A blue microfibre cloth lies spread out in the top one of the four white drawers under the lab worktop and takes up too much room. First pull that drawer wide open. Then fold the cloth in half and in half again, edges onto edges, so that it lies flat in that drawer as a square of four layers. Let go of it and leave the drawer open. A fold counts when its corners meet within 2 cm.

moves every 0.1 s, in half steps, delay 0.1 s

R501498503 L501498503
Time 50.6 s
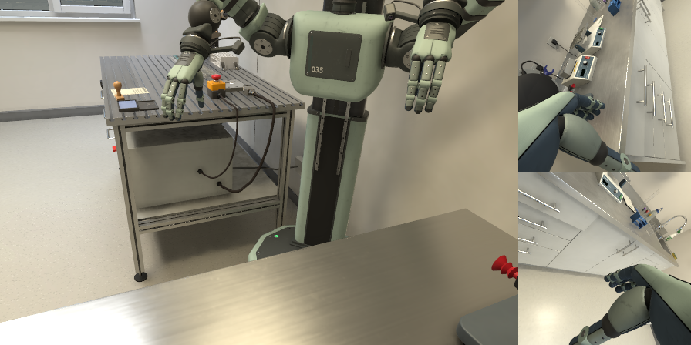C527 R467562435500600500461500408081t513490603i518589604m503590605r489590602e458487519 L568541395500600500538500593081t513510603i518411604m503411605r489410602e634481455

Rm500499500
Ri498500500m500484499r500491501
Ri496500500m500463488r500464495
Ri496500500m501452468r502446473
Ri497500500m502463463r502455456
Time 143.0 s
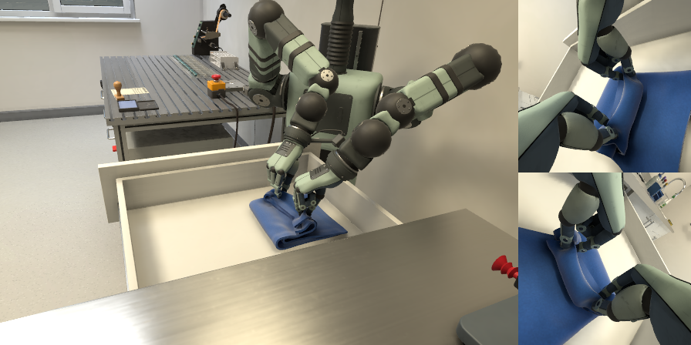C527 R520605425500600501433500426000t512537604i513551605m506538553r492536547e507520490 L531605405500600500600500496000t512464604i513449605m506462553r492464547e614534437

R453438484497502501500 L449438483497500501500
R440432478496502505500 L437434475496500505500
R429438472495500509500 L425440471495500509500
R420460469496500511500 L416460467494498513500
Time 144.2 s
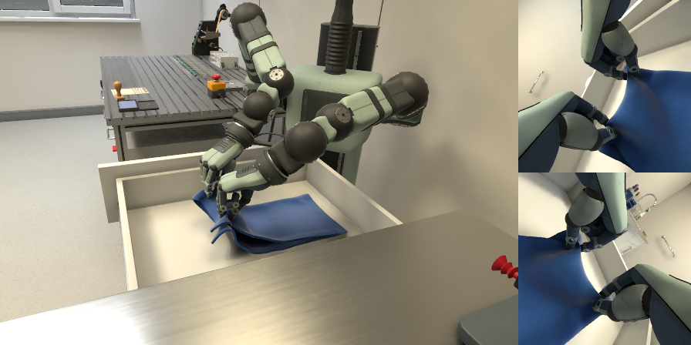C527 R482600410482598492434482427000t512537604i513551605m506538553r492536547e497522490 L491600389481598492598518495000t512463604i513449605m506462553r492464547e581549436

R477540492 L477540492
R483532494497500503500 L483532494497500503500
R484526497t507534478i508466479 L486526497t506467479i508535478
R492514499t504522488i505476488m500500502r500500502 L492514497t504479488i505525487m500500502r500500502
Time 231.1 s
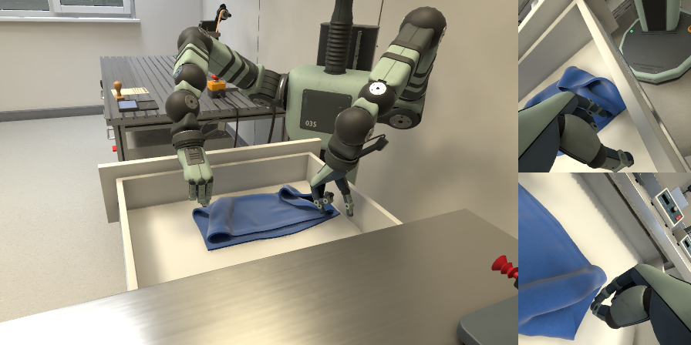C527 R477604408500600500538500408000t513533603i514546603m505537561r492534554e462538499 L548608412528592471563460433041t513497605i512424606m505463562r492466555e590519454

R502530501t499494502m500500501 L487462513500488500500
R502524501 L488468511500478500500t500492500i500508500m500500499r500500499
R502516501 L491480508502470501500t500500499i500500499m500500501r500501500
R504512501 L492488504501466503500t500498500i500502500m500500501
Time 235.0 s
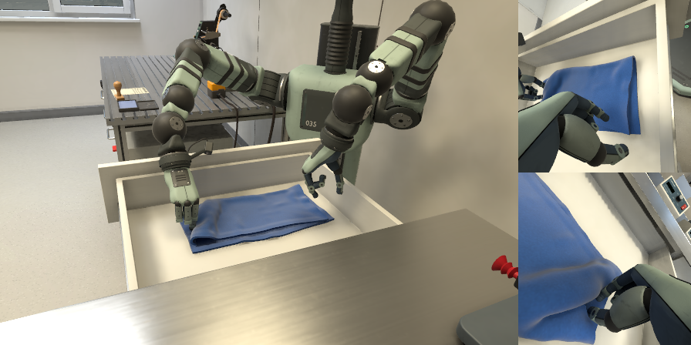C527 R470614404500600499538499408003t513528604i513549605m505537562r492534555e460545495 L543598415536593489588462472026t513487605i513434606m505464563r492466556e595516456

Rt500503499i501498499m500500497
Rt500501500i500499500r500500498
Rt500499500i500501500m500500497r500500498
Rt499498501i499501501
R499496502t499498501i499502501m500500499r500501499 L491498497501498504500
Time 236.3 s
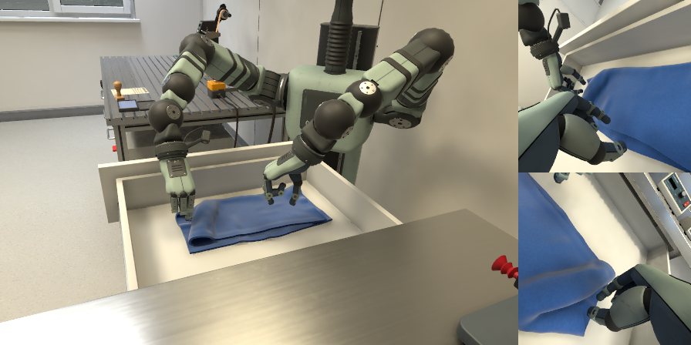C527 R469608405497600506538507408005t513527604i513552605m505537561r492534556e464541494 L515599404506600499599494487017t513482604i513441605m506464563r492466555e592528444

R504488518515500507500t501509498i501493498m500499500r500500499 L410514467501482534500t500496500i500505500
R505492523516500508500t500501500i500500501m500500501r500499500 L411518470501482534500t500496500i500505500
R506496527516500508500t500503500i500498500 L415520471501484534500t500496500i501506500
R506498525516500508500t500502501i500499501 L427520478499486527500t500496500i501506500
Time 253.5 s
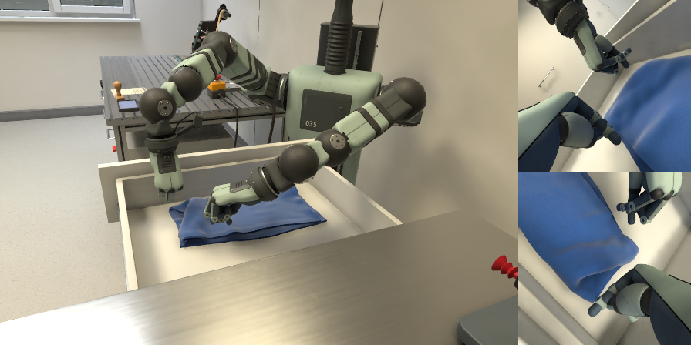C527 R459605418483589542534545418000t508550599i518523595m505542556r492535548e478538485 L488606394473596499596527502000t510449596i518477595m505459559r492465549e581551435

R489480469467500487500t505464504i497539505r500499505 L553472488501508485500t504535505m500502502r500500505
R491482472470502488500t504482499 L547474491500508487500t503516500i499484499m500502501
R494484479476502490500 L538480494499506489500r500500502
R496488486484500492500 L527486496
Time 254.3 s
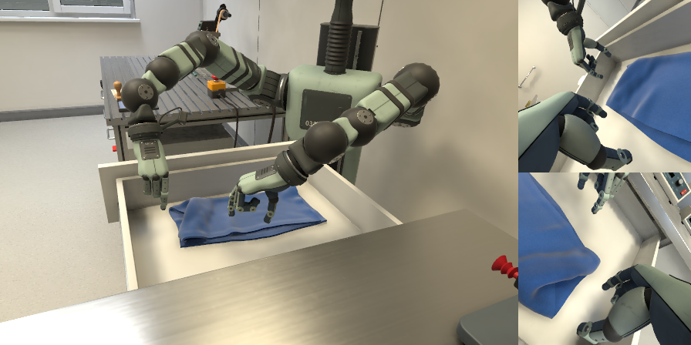C527 R455600408495599513537514408038t513505604i513573605m505537562r492534555e467539493 L502599390486599500599514495037t513494604i513427605m505463562r492466556e585544436

hold
hold
R503500503
R503502503
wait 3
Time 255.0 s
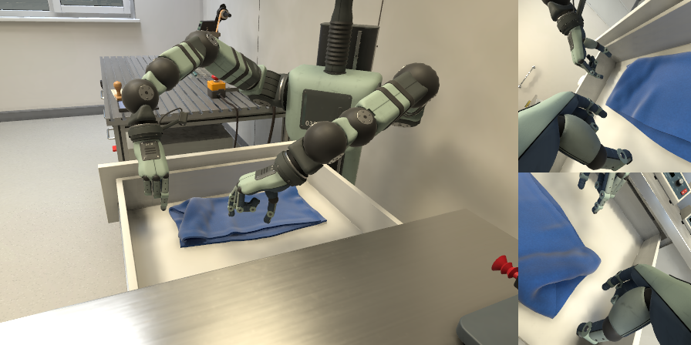C527 R455600408495599513537514408038t513505605i513573605m505537562r492534555e466539493 L502599390486599500599514495037t513494604i513427605m505463562r492466556e585545436

R523496508494500498500t500503500i500497500 L506502521499500497500t500495500i500504500
R548496514491498497500t500507500i500494500 L509508541500500494500t500492500i500508500
R575492523485498493500t500510500i500490500 L513514561500498487500t500489500i500511500
R590498528482500492500t500511500i500489500 L512522572499498485500t500493500
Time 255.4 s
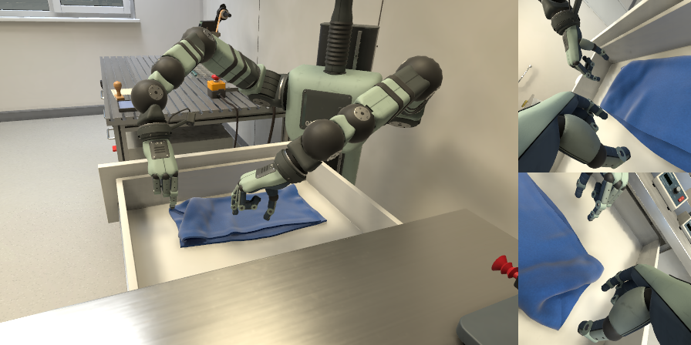C527 R461600409496600509538509408032t513509605i513569605m505537562r492534555e464537496 L503600395489599500599511495029t513489604i513432605m505463562r492466556e586541437

R590512528485500493500t500510500i500489500 L511534563500500487500t500491499i501509499r500500499
R582526526t500509500i500489500e484506516 L507542542501500490500t500502500i500501500r500501500
R566530518498500499500t500508500i500494500 L504538525500500494500t499500500i500502500r500501500
R544524513t500503500i500496500 L503526516499500496500t500500501r500500501
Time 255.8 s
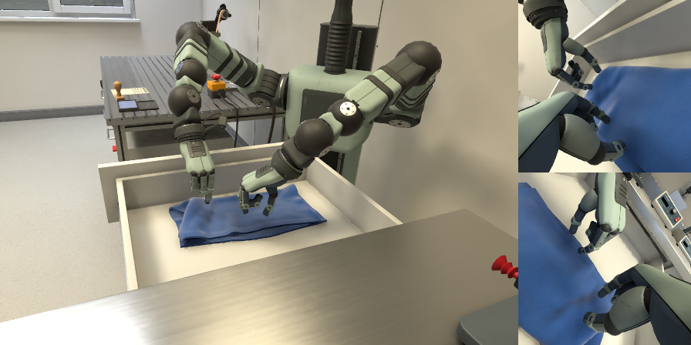C527 R479603414500600500538500408014t513520605i513557606m505537562r492534555e460535504 L505608406498600500600502496019t513483604i513439605m505464562r492466555e586535441

R523512508t500502500 L503512509t501484497i501515497m500500499r500499499
R509502505t501506498i501491498m500500499 Lt500499500i499500500m500500501r500499500
Rt500501500i500499500m500499500 Lt500498500i500501500
Rt500501500 Lt499505501i499494501
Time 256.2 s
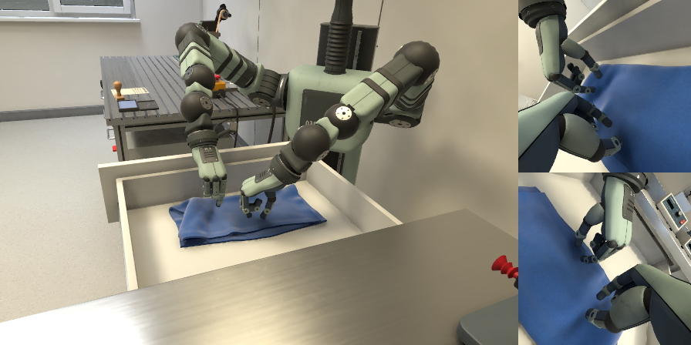C527 R483606415500600500538500408006t513525604i513551605m505537562r492534555e459536504 L505610408500600500600500496010t513477604i513445604m505464562r492466555e585535442

Rm500500501
L502498501t500501500
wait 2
R502498501
hold
R502498501
hold
R502504501 L502502501
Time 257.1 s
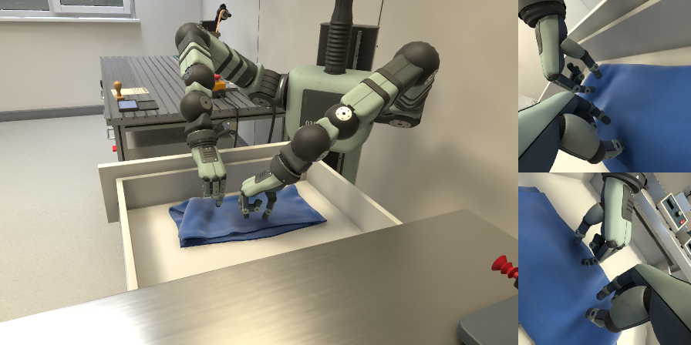C527 R483606415500600500538500408008t513525604i513553606m505537563r492534555e459536504 L505610408500600500600500496015t512480604i513441605m505464563r492466555e585535442

R501516503 L502508501
R499524502 L500512500
R497526501 L500514500
R488520498502502501500 L502510501
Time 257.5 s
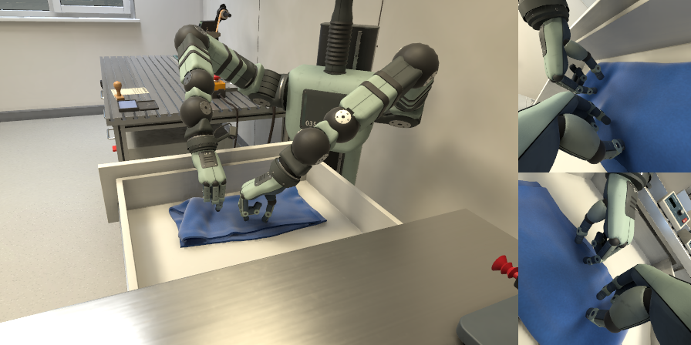C527 R483609415500600500538500408008t513525604i513553606m505537563r492534555e459537503 L505612408500600500600500496015t512480604i513441605m505464563r492466555e585536441

R473510493502504501500
R460500488504508501500 L501500503
R456498487506510502500
R457498490508512503500 Li500500501
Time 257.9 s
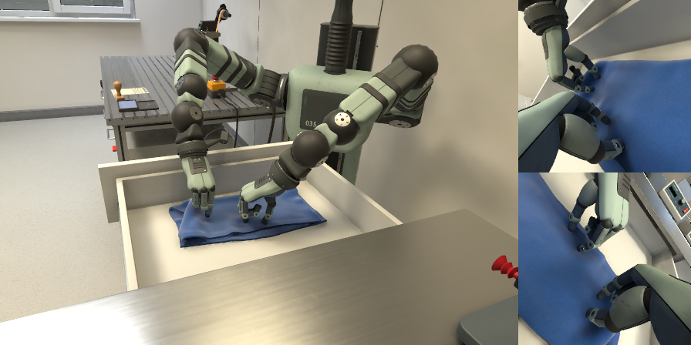C527 R476611413499600502535502406008t513525604i513553606m505537563r492534555e458539502 L505613408500600500600500496015t512480604i513441605m505464563r492466555e585536441

R461500491508512503500
R462498494508514503500 Lt500501501
R464498494508514503500
R465498497508514503500t499500500
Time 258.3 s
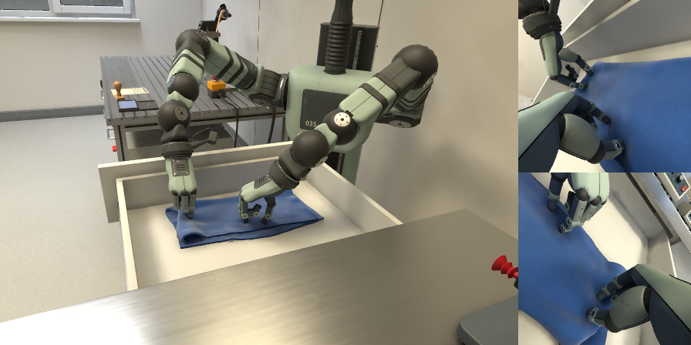C527 R468611412499600508526508404008t513525604i513553606m505537563r492534555e460539499 L505613408500600500600500496016t512480605i513440606m505464563r492466555e585536441

R465500497508514503500
R465500499506516502500
R465498499506516502500 Li500501499
R468484495t499500500i499501499 Lt501501499i500502499
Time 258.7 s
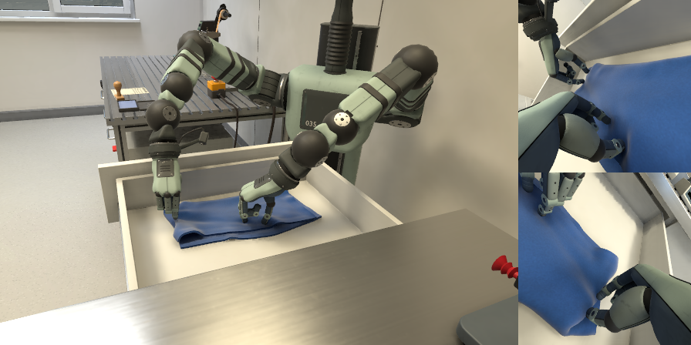C527 R460611411499599513515513402008t513525604i513553606m505537563r492534555e462540497 L505613408499600500600501496016t512480605i513440606m505464563r492466555e585536441

R476460490502496501500i499500500
R483444488499488502500 L504500501
R489442490497484501500
R496458494497488501500
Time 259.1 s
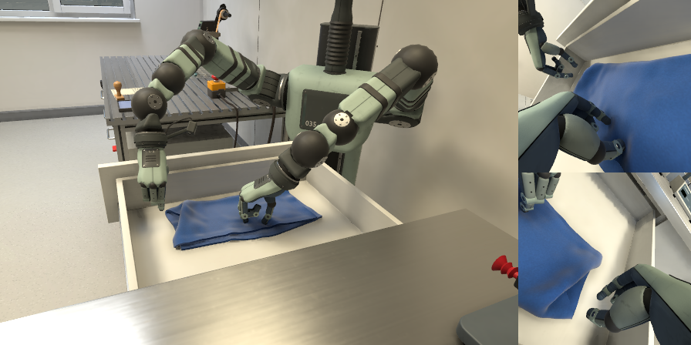C527 R455603409498599514518514403008t512525604i513553606m505537563r492534555e464539495 L505613408500600500600500496016t513481604i513441605m505464563r492466555e585536441

R499480497500494500500 Lt500498500i500503500m500500499
Lt500492499i501508498m500500498r500500498
Lt501487498i502513497m500500497
Lt500490498i501510498r500500497
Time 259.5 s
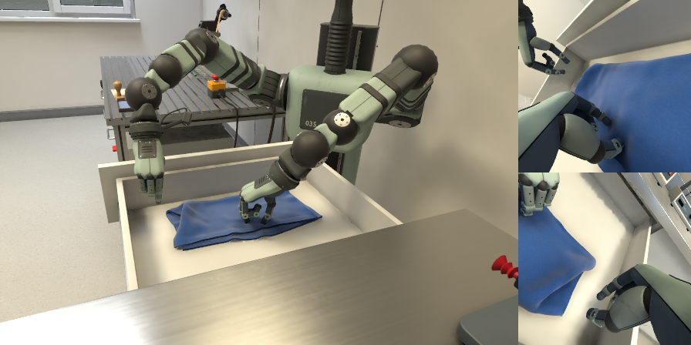C527 R454600408497599514522514403008t512525604i513553606m505537563r492534555e466538494 L505613408500600500600500496010t513477604i513445604m505464561r492466555e585536441

Lt500496499i500504499m500500497
Lt499501501i499499501r500500498
Lt500502501m500500497r500500498
R505500504501498503500 Lt500503501i500497501
R506502506505492504500 Lt500502501i500498501m500500499
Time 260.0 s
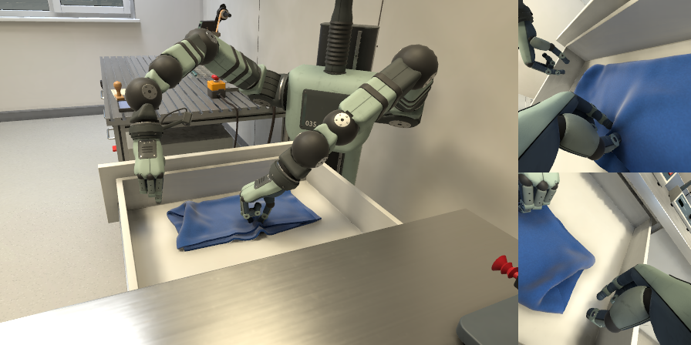C527 R454600408497599514522514403008t512525604i513553606m505537563r492534555e466538494 L505613408500600500600500496002t513472603i513450604m505464558r492466552e585536441

R511504510511484506500 Lm500500501r500500501
R515506511515478507500 Lm500500502
R518508515518474510500 Lm500500503r500500502
R518508516518472510500 Lr500500502
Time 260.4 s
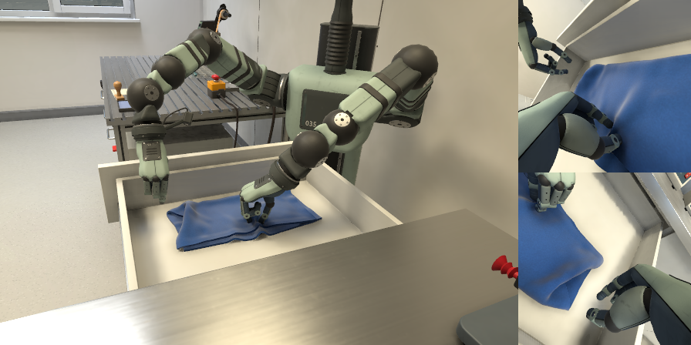C527 R456601410492598520531521407008t512525604i513553606m505537563r492534555e469538491 L505613408500600500600500496005t513473604i514449605m505464558r492466551e585536441

R520508517518472510500 Lm500500502
R518508516520472511500
R518508515518474510500 Lr500500501
R517508512516478508500 Lm500500501
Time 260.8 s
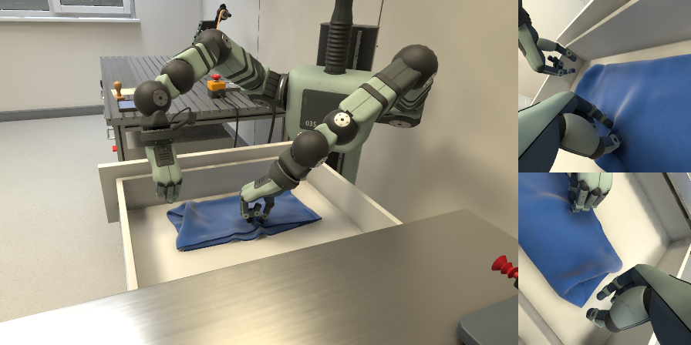C527 R459602413480593529546536419008t512525604i513553606m505537563r492534555e476537486 L505613408500600500600500496005t513473604i514449605m505464560r492466553e585536441

R513510511513482506500
R510514508509486505500 Lt500501500
R508518507507490504500
R507520504505492504500
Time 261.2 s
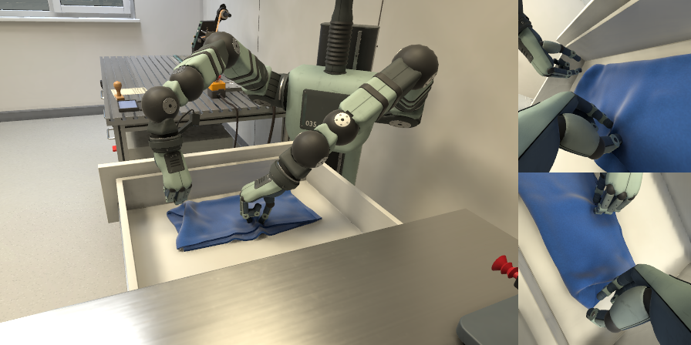C527 R461605415471589535555545430008t512525604i513553606m505537563r492534555e481538483 L505613408500600500600500496005t513473604i514449605m505464561r492466554e585536441

R507524504506492502500 L502502501
R507524504506494502500
R508518503503494503500
hold
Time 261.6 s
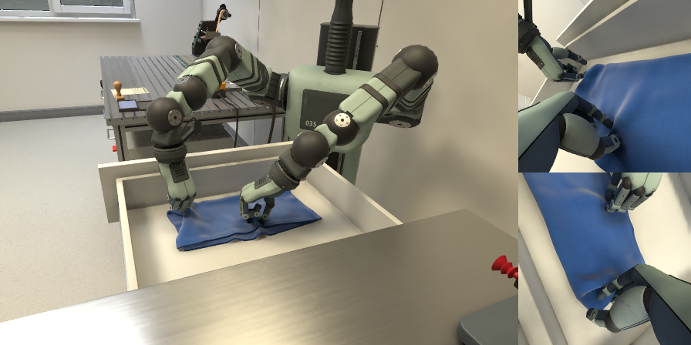C527 R462610416467587537558549435008t512525604i513553606m505537563r492534555e482541481 L505613408500600500600500496005t513474604i514449605m505464561r492466554e585536441

R501500503500500500500
hold
hold
R501502503
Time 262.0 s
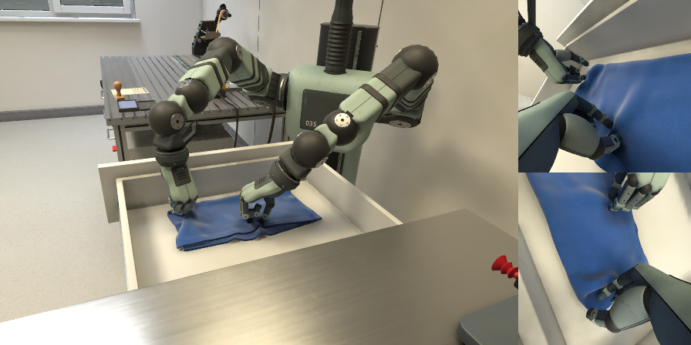C527 R463611416466587537558550436008t512525604i513553606m505537563r492534555e483541480 L505613408499600500600500496005t513474604i514449605m505464561r492466554e585536441

R499504504
R492502504
R486500504i500501499
R482500502
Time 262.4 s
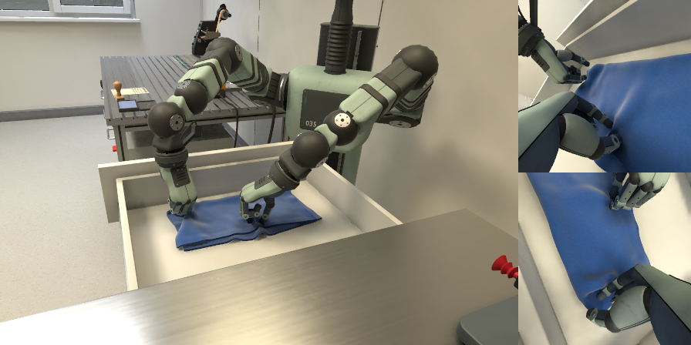C527 R462611416466587537558550436008t512525604i513553606m505537563r492534555e482541481 L505613408499600500600501496005t513474604i514449605m505464561r492466554e585536441

R480500504t501500500
R481498506
R481498506
R481498506i500501501
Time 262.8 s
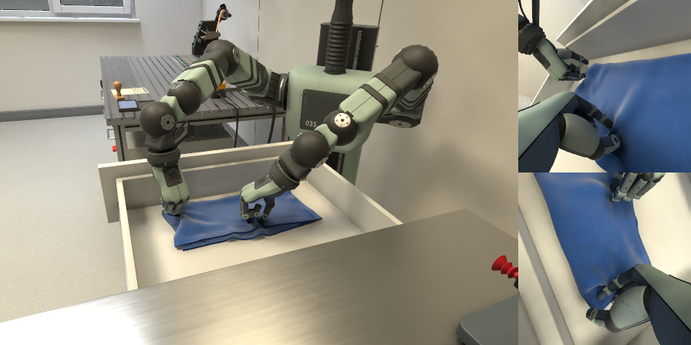C527 R458611416467587537558550436008t513525604i513554605m505537563r492534555e481543481 L505613408499600500600501496005t513474604i513448605m505464561r492466554e585536441

R482500509
R482500509
R484500509
Ri500499500
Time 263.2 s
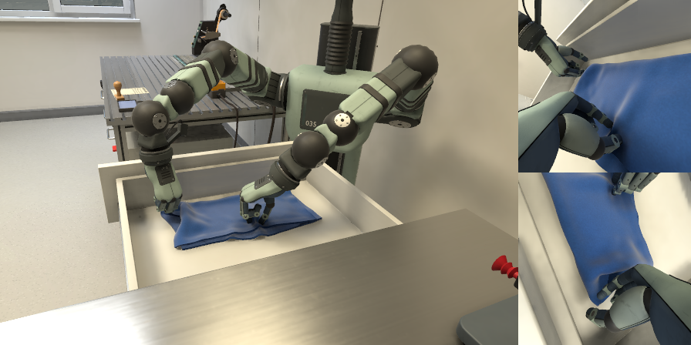C527 R454611417466587537558550436008t513525604i513555606m505537563r492534555e479543481 L505613408499600500600501496005t513474604i513448605m505464561r492466554e585536441

Ri499499500
R501500503
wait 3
R501500503
hold
hold
R501500503 Li499499500
R501502503 Lt499503500i499497500m500500501r500500501
Lt499505500i499495500
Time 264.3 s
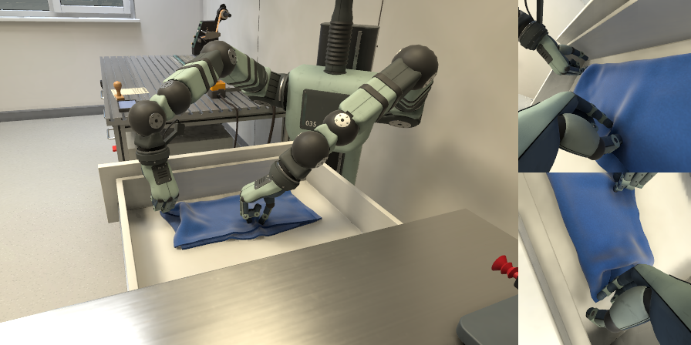C527 R453611418466587537558550436008t513525604i513554606m505537563r492534555e478543481 L505613408499600500600501496005t513474604i513448605m505464561r492466554e585536441

hold
Lt500505501i500496501m500500501
Lt500504501i500496501
Ri500501499 Lt500504501
R501502503 L501498503
L501486503t500504501
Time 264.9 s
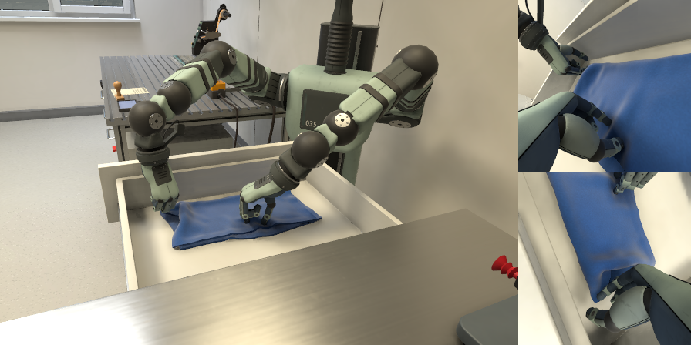C527 R453612418466587537558550436007t513525604i513553605m505537563r492534555e478543481 L505613407499600500600501496012t512478604i513443605m505464563r492466555e585536441

L502466501
Ri499502501 L485454493499496504500
L460458482497486514500t501499500i500501500
L437472475497478522500t500498499
